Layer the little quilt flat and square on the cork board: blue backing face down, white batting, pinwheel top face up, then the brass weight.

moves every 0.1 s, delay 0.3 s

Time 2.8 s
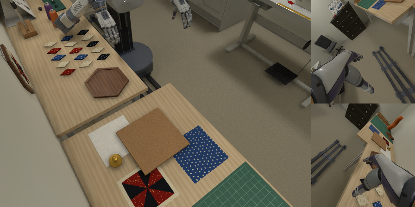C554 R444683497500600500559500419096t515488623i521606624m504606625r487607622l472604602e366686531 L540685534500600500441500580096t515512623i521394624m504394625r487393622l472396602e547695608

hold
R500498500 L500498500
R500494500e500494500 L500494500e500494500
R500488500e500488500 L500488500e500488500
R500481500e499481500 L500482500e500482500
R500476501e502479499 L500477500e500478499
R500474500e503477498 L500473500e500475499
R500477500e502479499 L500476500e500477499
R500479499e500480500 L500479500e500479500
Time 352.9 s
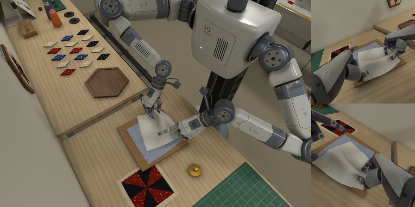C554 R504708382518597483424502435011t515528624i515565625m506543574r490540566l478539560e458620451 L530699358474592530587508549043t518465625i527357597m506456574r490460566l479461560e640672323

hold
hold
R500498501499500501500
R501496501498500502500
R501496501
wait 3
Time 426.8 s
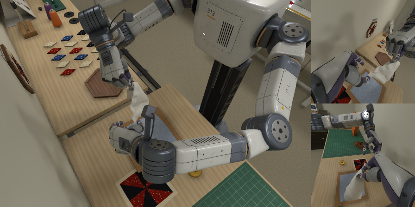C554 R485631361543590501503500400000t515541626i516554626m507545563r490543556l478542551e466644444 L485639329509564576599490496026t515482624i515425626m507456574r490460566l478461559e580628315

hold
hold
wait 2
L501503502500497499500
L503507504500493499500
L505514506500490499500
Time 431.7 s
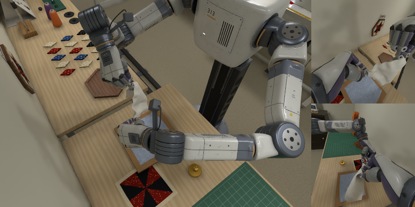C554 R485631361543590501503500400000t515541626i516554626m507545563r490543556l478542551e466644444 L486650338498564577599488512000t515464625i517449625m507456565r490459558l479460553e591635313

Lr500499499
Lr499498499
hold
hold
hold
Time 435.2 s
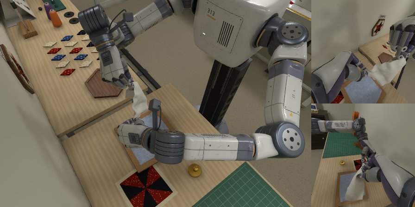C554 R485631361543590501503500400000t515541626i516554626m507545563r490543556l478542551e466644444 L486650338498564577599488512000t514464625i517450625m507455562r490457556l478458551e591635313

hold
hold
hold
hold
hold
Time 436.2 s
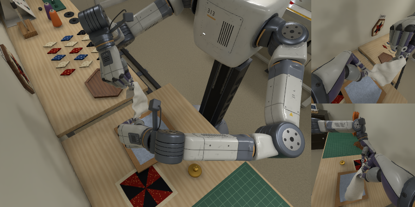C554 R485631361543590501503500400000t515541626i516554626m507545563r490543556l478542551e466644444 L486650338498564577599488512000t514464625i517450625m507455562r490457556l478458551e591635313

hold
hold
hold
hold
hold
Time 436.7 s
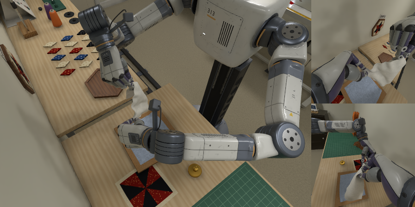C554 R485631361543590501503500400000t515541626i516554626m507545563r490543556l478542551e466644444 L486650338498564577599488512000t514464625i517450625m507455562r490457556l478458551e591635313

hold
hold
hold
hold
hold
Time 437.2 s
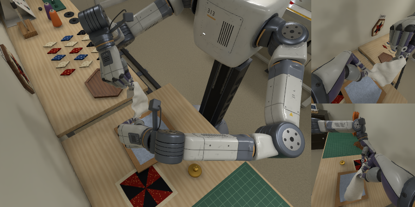C554 R485631361543590501503500400000t515541626i516554626m507545563r490543556l478542551e466644444 L486650338498564577599488512000t514464625i517450625m507455562r490457556l478458551e591635313

hold
R500501501500501501500 L501499499499499500500
R499502501500503502500 L501499498498499500500
R499503502500506503500 L503498498496498500500
R498503502500508504500 L504497498494497500500
R498504502500509504500 L504496497493497500500
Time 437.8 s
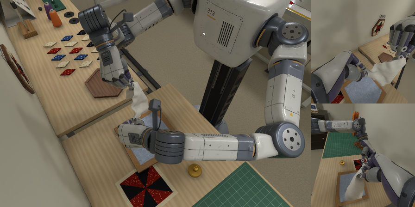C554 R485632361542591501502500400000t515541626i516554626m507545563r490543556l478542551e466644445 L487650337497565576598488514000t514464625i517450625m507455562r490457556l478458551e592635313

R498504502500509504500 L504497497493497500500
R498505502501509504500 L503498497494497500500
R498505501501508504500 L503499497494497500500
R498505501501508505500e500503502 L503498497494497500500
R498505501501509505500 L504498497494496500500
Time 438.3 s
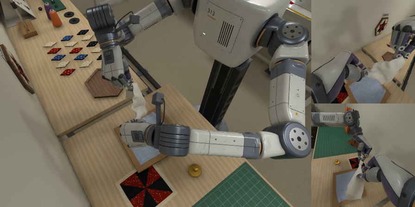C554 R484633362537593495489500401000t515541626i516554626m507545563r490543556l478542551e465645448 L488649336494572569598490519000t514464625i517450625m507455562r490457556l478458551e595632311

R498505501501509504500 L504498498494496499500
R498505502501509504500 L505498498494497499500
R498506502501509504500t502520493 L504499498494497499500
R498506502501509504500 L504499498494497500500
R499506501502509504500 L503499498495497499500
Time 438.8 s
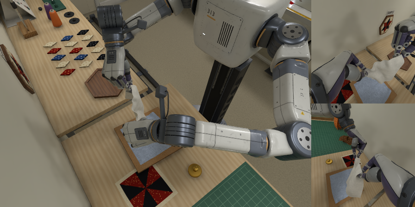C554 R483636362529595492474500403000t515541626i516554626m507545563r490543556l478542551e465646450 L490648334491578561596491526000t514464625i517450625m507455562r490457556l478458551e598629310

R499505501502509504500 L504499498495497499500
R498505501502508504500 L504500498495497499500
R498505502502508504500 L504500498494496499500e506491498
R498505502502509504500 L504499499495496499500
R498505502502509504500 L505499500495497499500
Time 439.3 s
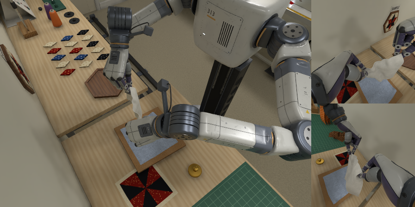C554 R482639363521597491460500408000t514541626i516554626m507545563r490543556l478542551e465646451 L492648333489584553595493531000t514464625i517450625m507455562r490457556l478458551e601627309

R498506501502509504500 L505500500495497499500
R498505501503509504500 L505499499495497499500
R499505501503509504500e496491498 L504499499495496499500
R499504501503509504500 L504499500495496499500
R499504501503508504500e495488499 L504499501495497499500
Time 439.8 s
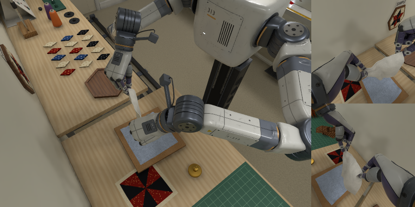C554 R480641364513599491447500415000t514541626i516554626m507545563r490543556l478542551e465645450 L494648332487588545593494537000t513464625i517450625m507455562r490457556l478458551e603624308

R499505500503508503500e496488498 L504499501495497499500
R498505500503509504500 L504500500495497499500
R499504500503509504500e497489496 L503501500496497499500
R500504500503508503500 L503501500496497499500
R499504500503508503500e497487495 L503501500496497499500
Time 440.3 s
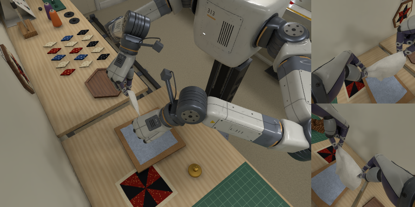C554 R480644364506600495435500424000t514541626i516554626m507545563r490543556l478542551e463639449 L496648332486592536590496543000t513464625i517450625m507455562r490457556l478458551e604622308

R499505500504508503500 L503500500495496499500
R499504500504508504500e498486493 L503500500496497498500
R500504500504508503500 L503500500496497499500
R499504500504509503500e500486492 L503501500496497499500
R499504500504508503500 L503501500496497499500
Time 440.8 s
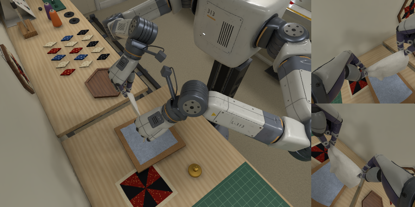C554 R479646365500600500425500434000t514541626i516554626m507545562r490543556l478542551e462634446 L497648332486595529587498549000t513464625i517450625m507455562r490457556l478458551e604621308

R499503500504507503500e500486493 L502500501497497499500
R500503500503505502500 L501501501497498499500
R500501500502503501500e498489497
Le499498500
hold
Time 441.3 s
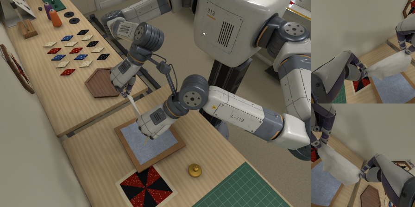C554 R478648365495600507417500445000t514541626i516554626m507545562r490543556l478542551e462628442 L499649331487596523585500553000t513464625i517450625m507455562r490457556l478458551e604620308

hold
hold
R500500500500501500500
hold
hold
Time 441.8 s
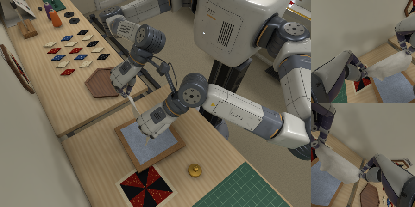C554 R478648365495599508416500446000t514541626i516554626m507545562r490543556l478542551e462626442 L499649332487597521585500553000t513464625i517450625m507455562r490457556l478458551e603619308

hold
hold
L501500500500499500500
hold
L500500500
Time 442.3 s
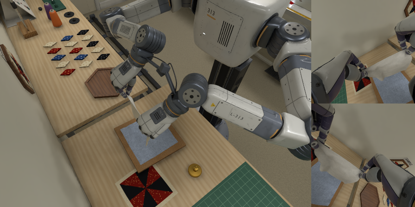C554 R478648365495599509415500447000t514541626i516554626m507545562r490543556l478542551e462626442 L499649332487597521585500553000t513464625i517450625m507455562r490457556l478458551e603619308

hold
hold
hold
hold
hold
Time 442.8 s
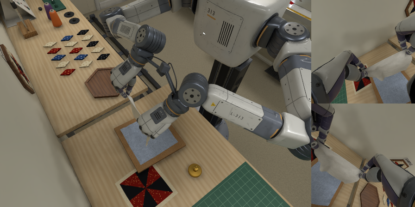C554 R478648365495599509415500447000t514541626i516554626m507545562r490543556l478542551e462626442 L499649332487597521584500554000t513464625i517450625m507455562r490457556l478458551e603619308

R497502499499500501500 L498501499499500501500
R494504497499500502500e497495504 L495503497
R491508495498500503500e496490505 L492506495498500503500
R489510494498500503500e495487506 L491508494498500504500
R489512494498500504500e496488506 L491509494498500504500
R490512494497500504500e496487506 L491509494498500504500
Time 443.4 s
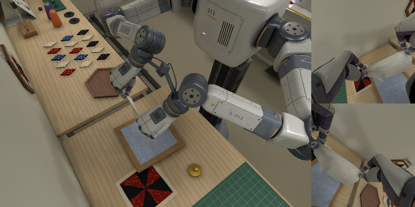C554 R477650364492599507416497447000t514541626i516554626m507545562r490543556l478542551e461624443 L497650330485597520584502554000t513464625i517450625m507455562r490457556l478458551e603620308

R491512494497500504500e497488505 L491509494497500504500
R490513494497500504500 L493512495497500504500
R491512494497500504500 L493510496497500504500
R493514495497500504500 L494512496497500504500
R494514496497500504500 L494512496497500505500
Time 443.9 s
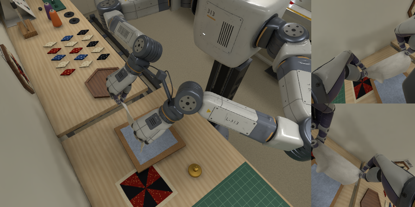C554 R472655361487599504416491447000t514541626i516554626m507545562r490543556l478542551e459619445 L493654328479596516584509553000t513464625i517449625m507455562r490457556l478458551e602623308

R494516497498500504500 L494514496497500505500
R494516497498500504500 L495515496498500504500
R495516496497500504500 L495515496498500504500
R496515496497500504500 L496514497498500504500
R497514497498500504500 L497513497498500504500
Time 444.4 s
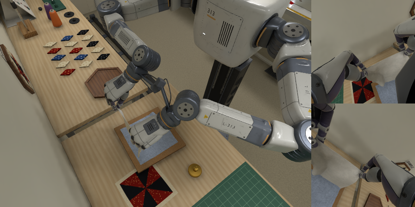C554 R468662358480598499417483447000t514541626i516554626m507545562r490543556l478542551e459623446 L489660326472595512583518553000t513464625i517449625m507455562r490457556l478458551e603628309

R498510499498500503500 L498510498498500503500
R499507499e499497500 L499508498
L499504500499500501500e500500500
hold
hold
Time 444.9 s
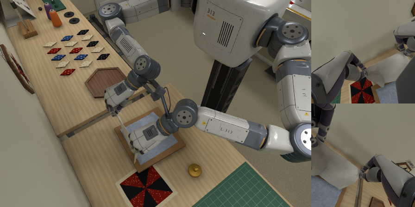C554 R466668357474597496418476448000t514541626i516554626m507545562r490543556l478542551e460625446 L487666324467594509582524552000t513464625i517449625m507455562r490457556l478458551e604632310

hold
hold
hold
hold
hold
